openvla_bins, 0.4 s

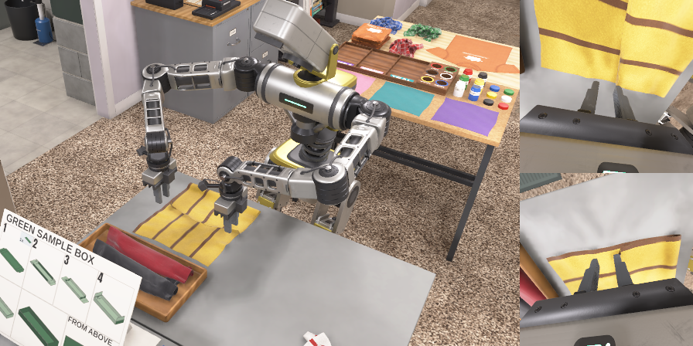R -307 73 1684, -3 78 62, 49 -53 69, 27. L -85 155 1590, -3 78 62, 49 -53 69, 27. Base. Camera 1952, 5 -80 -59

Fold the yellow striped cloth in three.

101 147 89 122 124 131 63 102 147 89 121 126 130 63 128 128 128
